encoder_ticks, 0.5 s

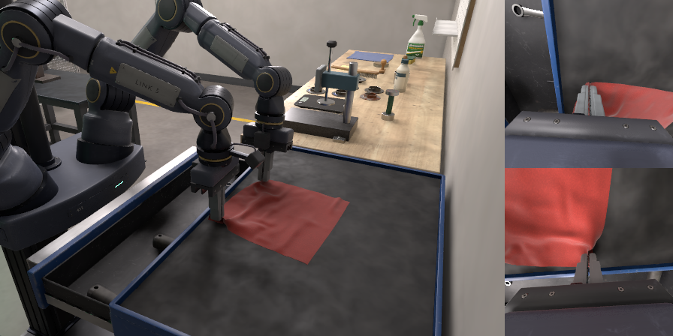R joints -23 50 -9 71 -14 66 24, 561 -63 126, 0 0 -100, 0 -100 0, 2. L joints -13 48 -10 70 -3 64 -83, 584 126 126, 0 -17 -98, 100 -1 0, 2. Torso joints 542. Camera 894 -634 572, -36 81 -46, 91 42 1
1781,2620,1948,2857,1894,2796,2316,2,1896,2590,1934,2843,2015,2777,1109,2,542

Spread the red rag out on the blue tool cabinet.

1785,2626,1947,2859,1894,2788,2314,8,1898,2591,1934,2851,2015,2768,1107,8,542
